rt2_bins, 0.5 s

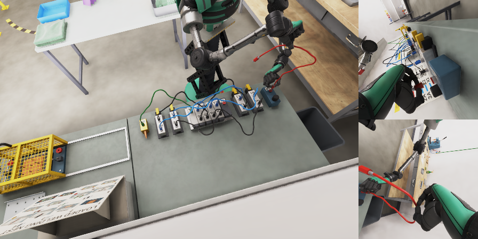R 524 -77 429, 59 33 -74, -49 87 1, 0, tips 17 38 108, 19 53 109, 7 46 62, -10 43 56, -22 42 51. L 539 -32 104, 79 -56 -27, 58 82 0, 2, tips 18 -33 106, 19 -57 107, 7 -45 62, -11 -43 56, -22 -41 51. Base. Camera 705 -821 992, -40 23 -89, 65 75 -9

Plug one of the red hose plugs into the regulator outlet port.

0 129 125 125 129 127 135 255 128 128 128 128 128 128 128 128 128 128 128 128 128 128 128 128 128 126 128 127 128 255 128 128 128 128 128 128 128 128 128 128 128 128 128 128 128 128 128 128
